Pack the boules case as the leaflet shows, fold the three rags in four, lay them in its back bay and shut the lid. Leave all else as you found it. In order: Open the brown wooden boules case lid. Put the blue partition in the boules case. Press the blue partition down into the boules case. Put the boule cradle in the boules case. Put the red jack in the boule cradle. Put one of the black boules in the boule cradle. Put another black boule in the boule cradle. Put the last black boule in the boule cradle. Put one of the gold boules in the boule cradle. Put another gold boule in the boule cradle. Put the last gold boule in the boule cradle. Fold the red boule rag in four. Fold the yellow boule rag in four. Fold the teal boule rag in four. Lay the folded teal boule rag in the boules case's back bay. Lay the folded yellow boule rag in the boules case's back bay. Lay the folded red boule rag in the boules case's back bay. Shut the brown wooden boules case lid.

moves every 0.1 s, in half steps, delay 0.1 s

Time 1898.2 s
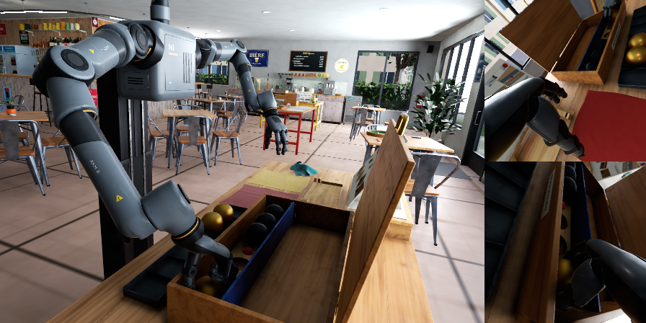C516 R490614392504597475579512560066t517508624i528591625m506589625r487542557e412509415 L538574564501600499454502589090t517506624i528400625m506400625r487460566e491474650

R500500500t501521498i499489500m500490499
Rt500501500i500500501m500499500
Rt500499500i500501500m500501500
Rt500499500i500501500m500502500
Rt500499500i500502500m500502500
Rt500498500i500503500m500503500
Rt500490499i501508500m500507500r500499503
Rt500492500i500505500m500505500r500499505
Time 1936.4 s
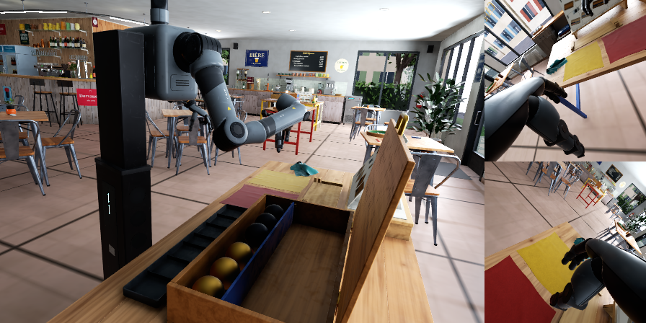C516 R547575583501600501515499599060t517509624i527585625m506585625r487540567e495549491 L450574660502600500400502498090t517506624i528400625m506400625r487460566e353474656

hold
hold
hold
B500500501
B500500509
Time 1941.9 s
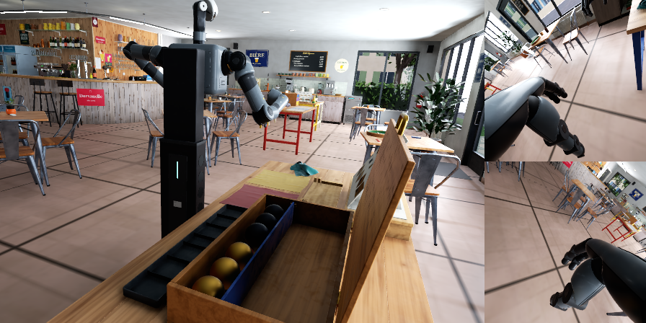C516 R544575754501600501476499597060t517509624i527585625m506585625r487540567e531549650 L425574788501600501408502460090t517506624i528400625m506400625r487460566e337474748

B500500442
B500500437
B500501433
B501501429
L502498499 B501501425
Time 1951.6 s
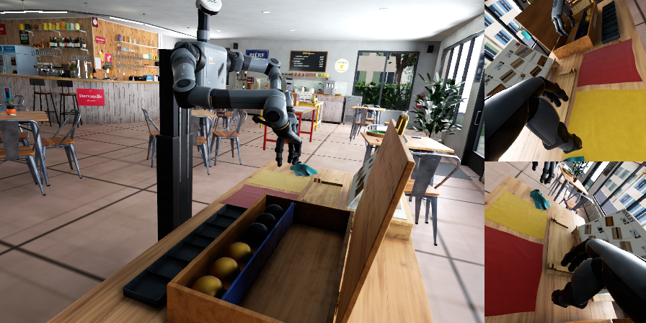C516 R547577529502600500575499566050t517514624i527580625m506580624r487540567e451522546 L563576632500600499477501597068t517496624i527411625m506411625r487460567e548486733

Rt500505500i500498500m500498500r500500499 L501500404497510499500t500499499i500503500r500500501
R499500503t500502500r500500499 L503502401498508501500t500496499i500504500m500505500r500500499
Rt500504499i500498500m500497499 L504500401500508500500t501483499i499509500m500509499r500500497e513498400
Rt499500500i500498500r500500501 L504498401499510498500t500497500i500503500m500504500r500500501e506490398
Rt500503500r500500501 L506498400499510498500t500497500i500502500m500503500r500500501e497498399
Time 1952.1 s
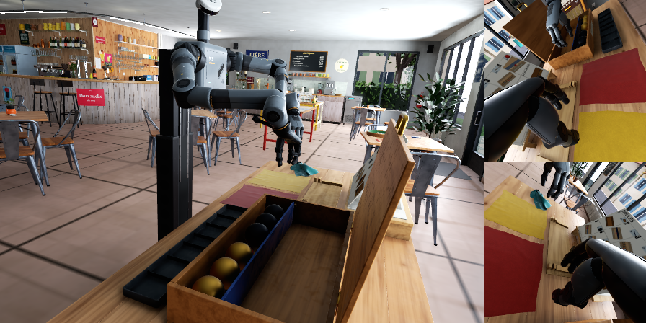C516 R547577529502600500575499566044t517518623i526578625m506577624r487540566e451521546 L564576606500600499486501599042t518480623i526421625m506422624r487460564e553487707

Rt500500501i500498500 L506502404499510498500t499503501i500501500m500499501r500500502e490504402
R500500500t500503500i500498500m500499500r500500499 L505502407499510498500t500501500m500501500e482504402
Rt500499500r500500499 L505502413499508498500t499500500i500503500m500502500
R500498500t500500499r500499500 L503500425498506501500t500496500
Rt500499500m500499501r500500501 L502504440500506500500t500499500i500502500
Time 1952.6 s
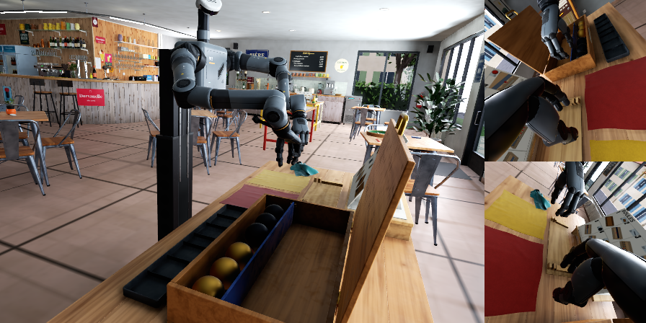C516 R547577528502600500575499566041t517519624i526575625m506576624r487540566e451522546 L565577581500600499495501600043t517482624i526423625m506423624r487460567e548490682

R500498500 L501502455499504498500t500497500i500503500m500501500
Rm500499500 L501502472499502498500t500501500i500501500
L500500487
hold
hold
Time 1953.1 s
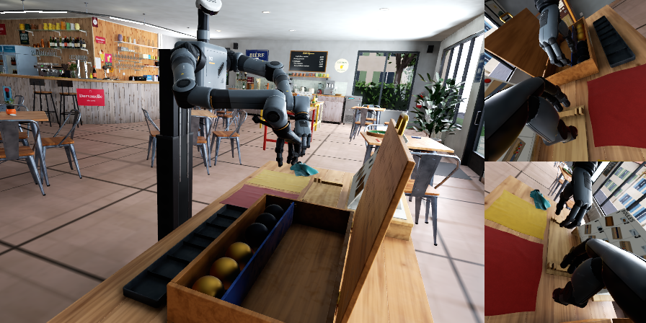C516 R547577528502600500575499566040t517518624i526575625m506575624r487540567e451522546 L564578572500600499497501600040t517481624i526425625m506425624r487460567e544494676

hold
hold
R500508500e500506500 L500508500e500506500
R500520500e500520500 L500520500e499520498
R498534501e500534500 L500534500e500534500
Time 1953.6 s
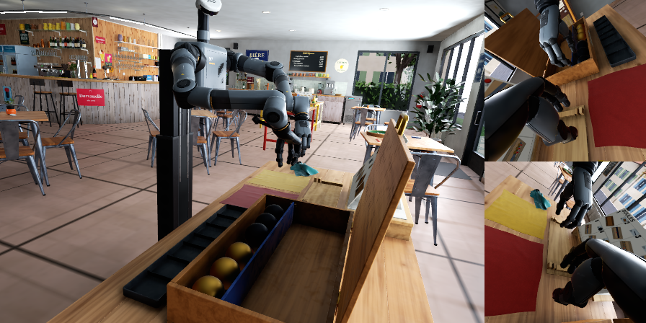C516 R547579528502600500575499566040t517518624i526575625m506575624r487540567e451523546 L564580572501600499497501600040t517481624i526425625m506425624r487460567e544495676

R500544500e501542502 L500546500e499544498
R500552500e503544503 L500552500e497550497
R500544500e503540501 L500544500e499542498
R498538501e500538500 L500538500e500538500
R500536500e500538500 L501536502e500538500
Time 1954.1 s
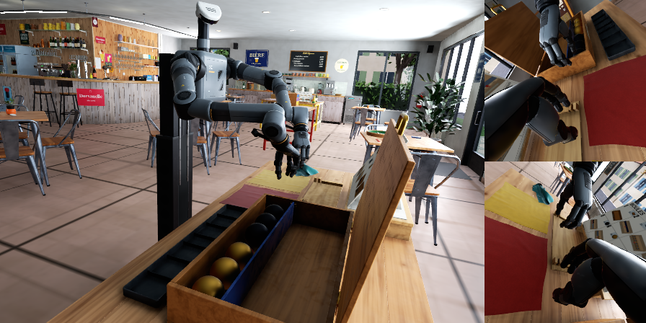C516 R547591528502600500575499566040t517518624i526575625m506575624r487540567e451534546 L565592572500600499497501600040t517481624i526425625m506425624r487460567e543507675

R500538500e500538500 L501538502e500538500
R501536502e499538498 L500536500e500536500
R500538500e499540498 L500538500e500538500
R498540501e500542500 L500540500e500542500
R500538500e500540500 L500540500e500540500
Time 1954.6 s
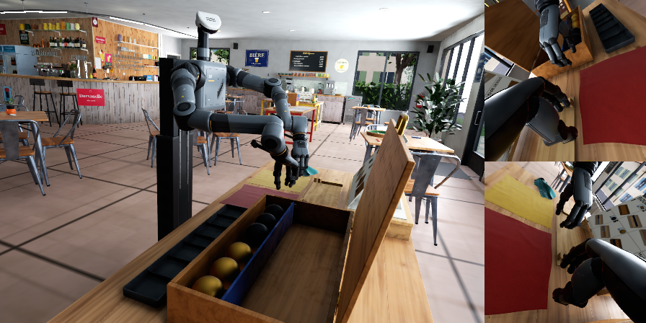C516 R547601528502600500575499566040t517518624i526575625m506575624r487540567e451545546 L565602572500600499497501600040t517481624i526425625m506425624r487460567e543518675

R500540500e500540500 L498540501e500540500
R500538500e500540500 L500538500e501538502
R500530500e499538498 L500530500e503534503
R500516500e499524496 L500514500
hold
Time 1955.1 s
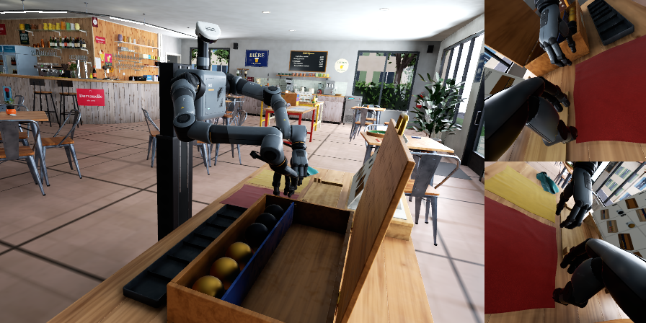C516 R547610528502600500575499566040t517518624i526575625m506575624r487540567e451555546 L565611572501600499497501600040t517481624i526425625m506425624r487460567e544526676

hold
hold
hold
L500504500
R500510500 L500512500
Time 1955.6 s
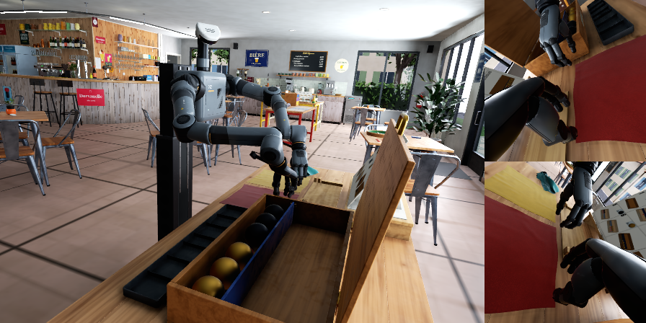C516 R547610528502600500575499566040t517518624i526575625m506575624r487540567e451554546 L565611572500600499497501600040t517481624i526425625m506425624r487460567e544526676

R500518500 L498522501
R500528500 L496530501
R500534500 L498534501
R501536502 L498538501498502501500
R501534502 L499536498
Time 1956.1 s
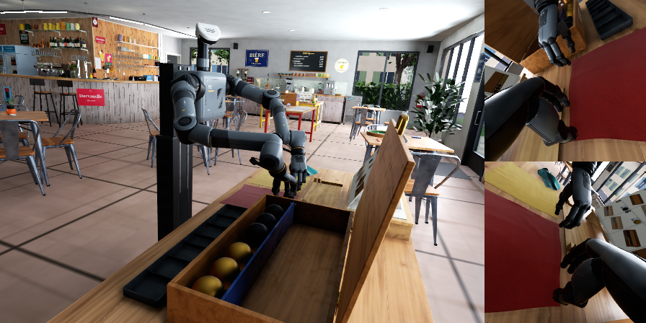C516 R547617528502600500575499566040t517518624i526575625m506575624r487540567e453557548 L564618572500600499498501600040t517481624i526425625m506425624r487460567e542532674

R500532500 L500532500500500500500
R499528503 L501526502
R498522501 L498522501
R498518501 L498516501
R501512502 L497512499
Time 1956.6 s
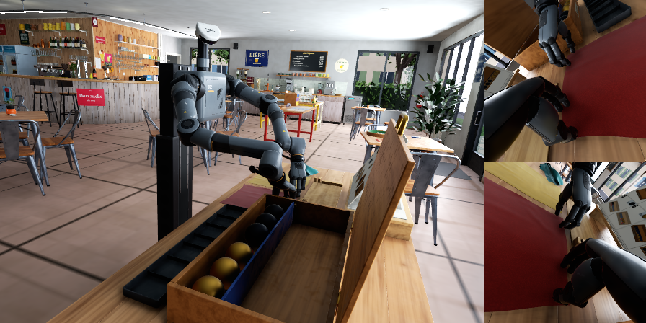C516 R547624528502600500575499566040t517518624i526575625m506575624r487540567e454559549 L564625572500600499498501600040t517481624i526425625m506425624r487460567e539538672

R501508502 L500510500
hold
Rt500501500 Li500499500
hold
Rt501501500
R500506500 Lm500500501
R500508500 L500510500
R501510502t501503500i500498500m500498500 L502512499t500498500i500501500m500502500
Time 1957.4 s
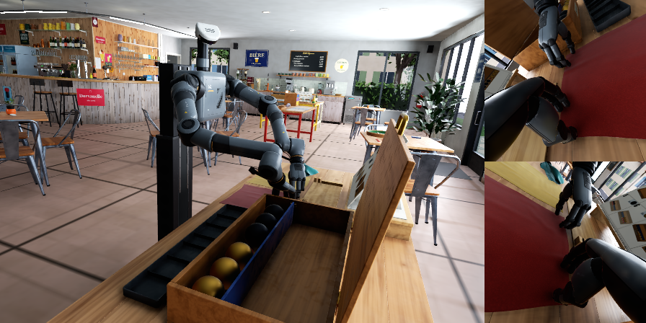C516 R547625529502600499575499566041t516518624i526575625m506575624r487540567e455559550 L564626572500600498498502600040t517482624i526426625m506425625r487460567e538538672

Rt501509498i500496499m500497499r500500499 Lt501492499i500504499m500503499r500500499
R503510503t502519496i499491498m500492498r500500497 L502512499t501483497i499508499m500507498r500500497
R506510504t503530491i499486497m500487496 L501510496t502471492i499513497m500512496
R505508502t503531489i499483496m500485495r500500497 L501510496t504467488i499518496m500516495r500500497
R503506501t502522491i499485496m500488496r500500497 L501508497t503476490i499517496m500513496r500500497
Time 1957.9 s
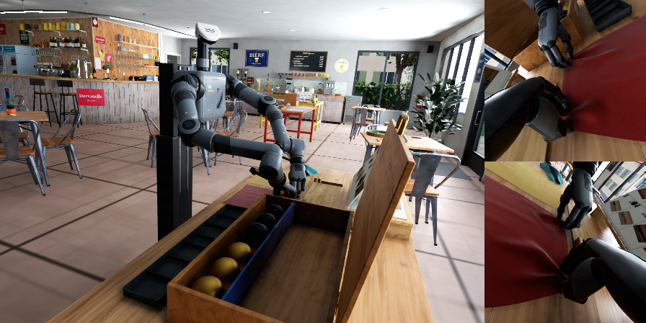C516 R549625530502600500575498566000t519546616i525564622m506561620r487540564e455559550 L564626571500600498498502600002t519455617i525435623m506438621r487460563e537539670

R502504499t501509497i499488497m500492498r500500497 L502506499t501490497r500500497
R502504499t500505499i499490498m500493499r500500497 L502506499t500497500i499510498m500504500r500500497
R502506499t500503500m500494499r500500497 L503506497t500500502i499508499m500503501r500500497
R502506499t500502500i499492498 L503508497t499502502i499507499m500502501
R504506501t500503501i499492499m500495499r500501497 L503508497t499503503r500499498
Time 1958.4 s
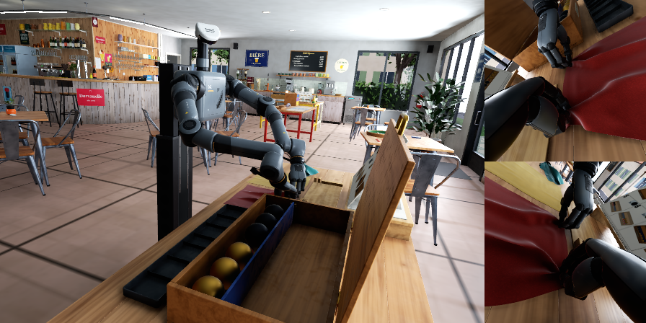C516 R549625531502600500575498566000t519546618i525561623m506559622r487540559e456559550 L564626570500600498498502600000t519453618i525440624m506443621r487460559e536540669

R504506501t500503500 L503508497t499504502i500505499m500500501
R504506501t501507498i499492498m500494498 L504508494t500501501i500505499m500500501r500499499
R504508501t501512495i499490497m500492497r500501499 L504506494t501495499i499506499m500503500r500499499
R504508501t502514494i499489496m500491496 L502506495t502490497i499507498m500505499r500499499
R505508502t503521490i499486495m500488495 Lt503480491i499512495m500509496
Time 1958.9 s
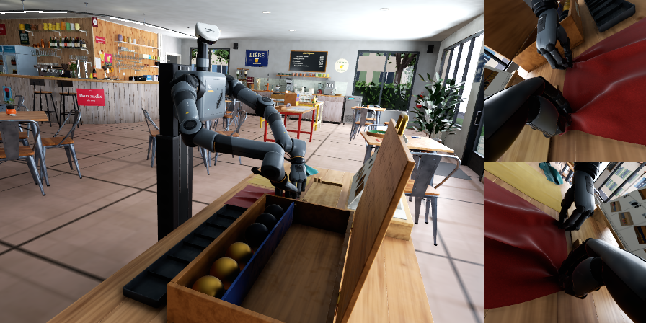C516 R550625531502600500575499566000t518544620i525558624m506557623r487542557e457559551 L564626568500600498498502600000t517457621i524443624m506446622r487458557e534541667

R505508502t503522489i499485494m500487494r500501500 L501508497t504477488i499514494m500510495
R505508502t503523487i499484493m500486493 L502506495t504475487i499516494m500510495
R505508502t503524487i499483493 L502506493i499517493
Rm500486493 Lt505475486i499518493m500508496
Lt505474486m500508496r500499500
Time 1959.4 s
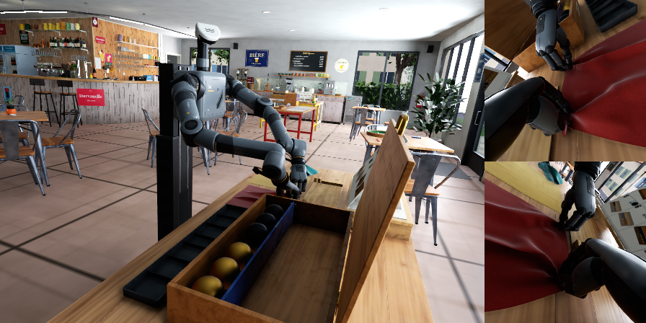C516 R551625532502600500575499566000t518545620i524558624m506556623r486543557e457559551 L564626567500600498498502600000t517455620i524443624m506451620r486458557e532541665

Rt504525487i499483493
Rm500485492 Li498519492m500508495
Ri499482493 Lt505473485m500509495
Rt504526486
hold
Ri499482492m500484491
Rt504526486
hold
R500504500 L500502500500500500500
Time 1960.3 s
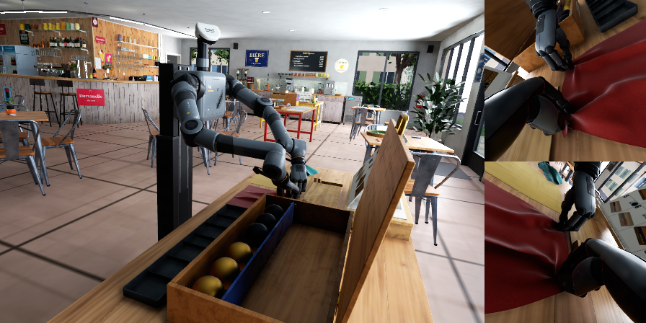C516 R551625532502600500575499566000t518546620i524556624m506555624r486543557e457559551 L564626567500600498498502600000t517455621i524443624m506451621r486457557e532541665

R498496501499500498500 L500494500499500498500
R496482501499500496500 L498482501499500496500i498520491e525470516
R491470505498500494500i499485493 L492470503498500494500e531458521
R486464507497500492500 L486464507497500492500
R478468510497500491500t504524486 L478466510497500491500
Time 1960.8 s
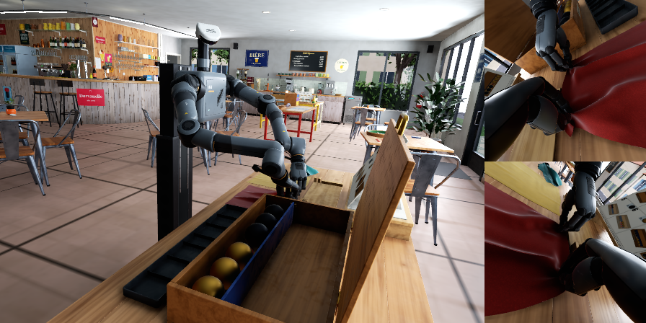C516 R550621533505600498575497566000t518548620i524555624m506556624r486543557e451559549 L564622567504600497498503600000t517455621i524443625m506452620r486457557e539533670

R476470511497500491500 L475470513497500491500
R474474511497498491500 L471474513495500493500
R476474509497500491500 L471476513495500493500
R476478509497500492500 L474478511495500493500
R482482509498500494500 L481484507496500495500
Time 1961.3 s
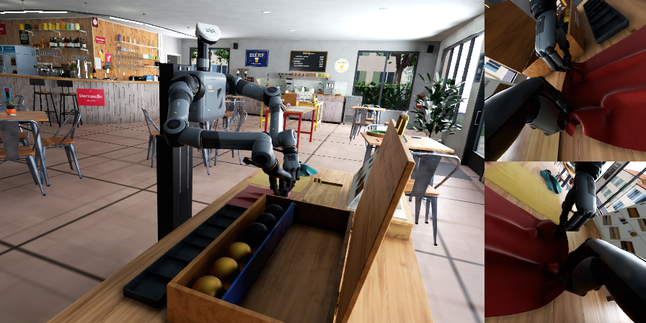C516 R544613535514599495575493566000t518548620i524555624m506556624r486543557e438559547 L557614570512599494499507600000t517455621i524443625m506452620r486457557e545527678

R488488507499500496500 L487490505499500496500
R494494502
hold
hold
hold
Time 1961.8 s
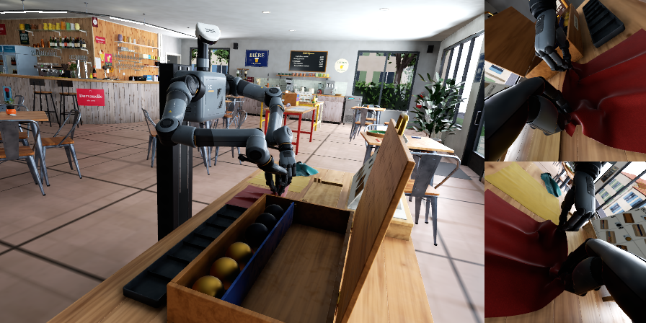C516 R542611536516599494574492566000t518548620i524555624m506556624r486543557e435559547 L555612571515599493499508600000t517455621i524443625m506452620r486457557e546528680

R492496503499500496500 L492496503499500496500
R483492506497500492500 L484494508497500492500
R470484511496500489500 L471488515494500489500
R461478514493500488500e437488502 L464482517493500488500e508520533
R456476514492500484500e429486504 L460480519495500485500e505518532
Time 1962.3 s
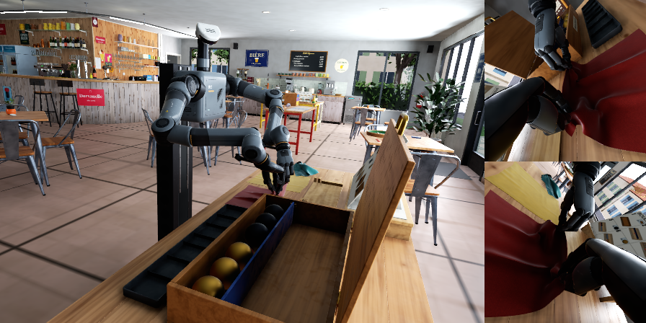C516 R538608538522597491574489566000t518548620i524555624m506556624r486543557e425558547 L551610573520597490499511599000t517455621i524443625m506452620r486457557e547532686

R456480514493500481500 L457480518494500483500e503522531
R457488516494498483500 L459484517491500482500t505473485e501524525
R460494519494500483500 L461490516491500482500e497526522
R460500519494500483500 L462500518493500481500
R460502519494500483500 L461504521494500483500
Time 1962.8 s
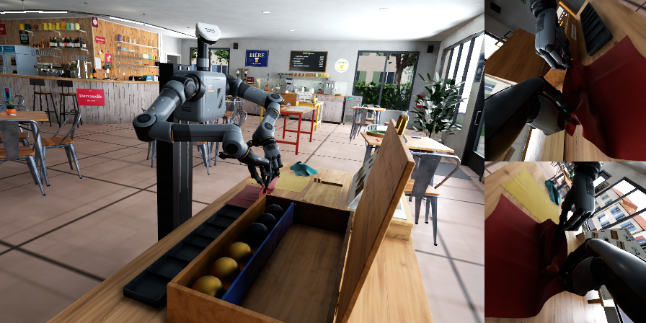C516 R527604542537592485572482567000t518548620i524555624m506556624r486543557e407556553 L541606577536592483501517598000t517455621i524443625m506452620r486457557e547538693

R459504517491500482500 L460506519494500483500t505473485
R461508516491500482500 L462508518491500482500
R459512517494500483500 L459512517491500482500
R459516517494500483500 L457516518494500483500
R461524516492500484500 L457524518494500483500e485530499
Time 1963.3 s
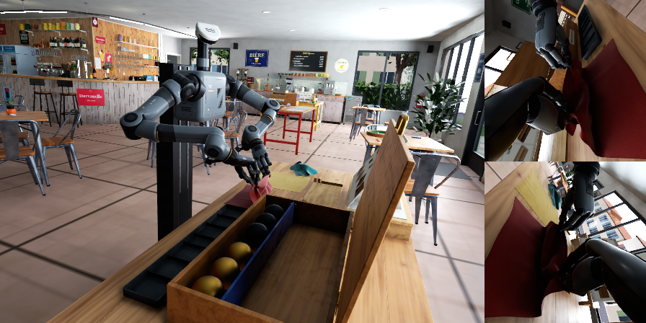C516 R516606546552583479568475569000t518548620i524555624m506555624r486543557e392557564 L531608582550583477505524597000t517454621i524443625m506452620r486457557e544548696

R463530515492500484500 L460530519494500483500e484532497
R461538516494500483500 L460534519494500483500e480536499
R459540517494500483500 L460538519494500483500e476538498
R462538518493500486500 L462538518492500484500e475536496
R466536517493500488500 L465536515493500486500
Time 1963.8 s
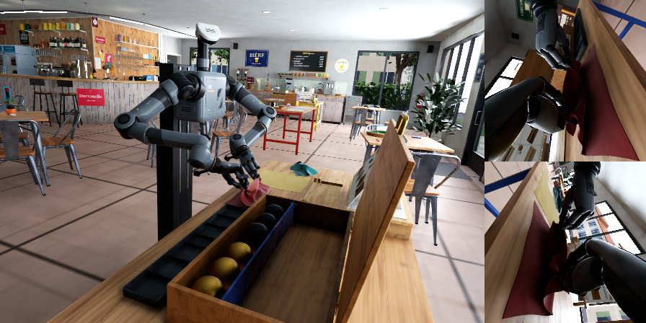C516 R506614551564572473564470571000t518548620i524555624m506555624r486543557e383561578 L521616587563573472509529595000t517454621i524443625m506452620r486457557e538557695

R472534512496498489500 L472532510496500489500
R479530507497498492500 L477528506497500492500
R487522505499500496500 L484522504
R491514503499500498500 L491514503499500498500
R494508502499500498500 L494506502
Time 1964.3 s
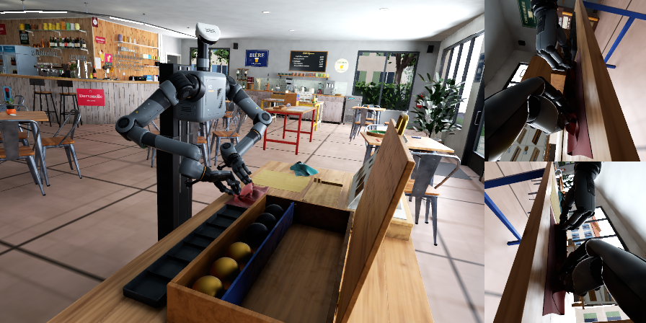C516 R500622553569566471561467572000t518548620i524555624m506555624r486543557e381565587 L515623589568567470511531594000t517454621i524442625m506452620r486457557e534563694

hold
hold
hold
R499498496t503521488i499485493m500485492 L498500505
R496496489t501509496i499493497m500492496r500498504 L494500513
R490494484t499488503i501506500m500505500r500498507 L492500518t503482491i499515494m500504498r500501502
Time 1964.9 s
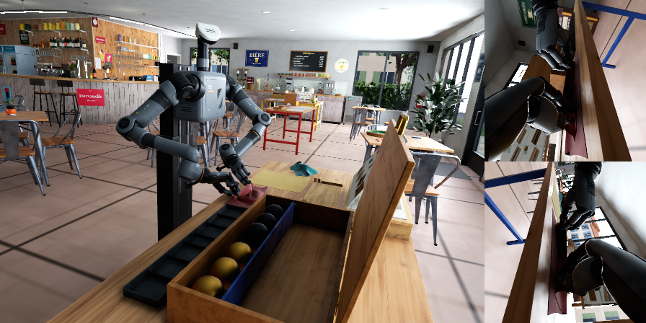C516 R499622553570566471561467572000t518548620i524555624m506555624r486543557e381565587 L514624589568567470511532594000t517454621i524442625m506452620r486457557e534563695

R486494484t499487504i500504501m500503501r500500507 L495498521t501497499i499507498m500496502r500503506
R483494487t499480504i501509501m500509501r500500506 L497496522t500514503i501495500m500485504r500501507
R482494492t499491502i500503501m500504501r500499504 L499494520t500511503i500499500m500490504r500502507
R482494496t500492500i501507500m500507500 L496494518t500517503i501493500m500489503r500501505e507492508
R481494500t500499500i500501500m500501500 L492494518t500506501i500498500m500498501
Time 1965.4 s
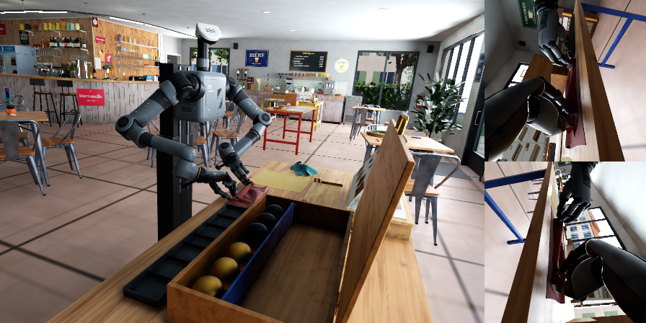C516 R495620549570566471561467572016t517530624i525563625m506563625r487541567e379564589 L512623595568567470511532594008t517464623i525440625m506441625r487460565e535562699

R482494502t500494500i501506500m500506500 L486494516t500507500i501494500m500494500
R481496505t500499500i500501500m500501500 L481496513t500500499i500499500m500499500
R481496505t500494500i501506500m500506500 L481496511t500505500i501494500m500494500
R480494503t500499500i500501500m500501500 L483496511t500501500i500499500m500498500
R482494502t500494500i501506500m500506500 L485494512t500506500i501494500m500493500
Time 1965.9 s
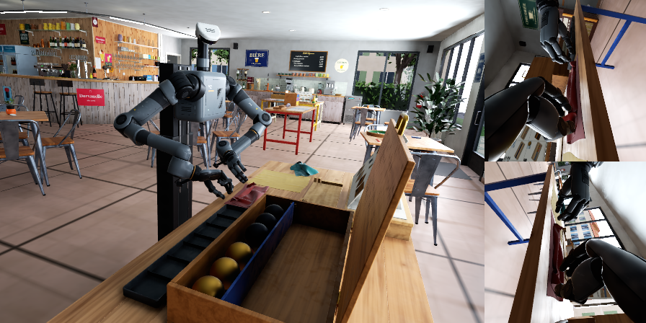C516 R490619550570566471561467572028t517525624i526569625m506569625r487540567e376561592 L508621599568567470511532594022t517472624i525434625m506434625r487460567e534563700

R488492502t500492500i501507500m500508500e490488502 L487494511t500510500i501490500m500490500
R492490501503502501500 L491492510t500510500
R496490499504504505500 L494490506501498502500
R500488500506504504500 L499488503500496506500
R503486501506502504500 L503488501498496507500
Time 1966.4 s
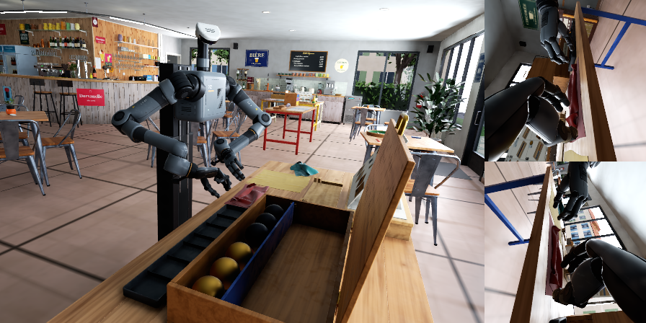C516 R487617550568568471563467570043t517517624i526576625m506577625r487540567e374558592 L506619601568568470510532594043t517483624i526423625m506424625r487460567e534564701

R502486499506502504500 L503486501498498507500
R502486499504504505500 L501484502500498506500e507492502
R502486499503504503500 L503486501500496506500e506492500
R499486498505504502500 L504486501500496506500
R499486498506504504500 L504486501500496506500
